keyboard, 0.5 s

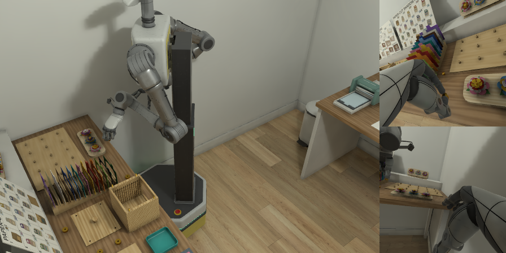R -311 1290 1864, -34 78 -52, -88 -47 -12, 104, tips 9 -10 133, 25 112 135, 6 113 135, -11 113 131. L -435 1257 1500, -12 99 -3, 39 7 92, 0, tips 18 -40 122, 19 -63 124, 7 -48 74, -11 -45 66. Base. Camera 1349, 0 62 79, 100 0 0

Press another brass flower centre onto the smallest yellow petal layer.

R> a1 L> a74 f24 w6 k3 e16 l1
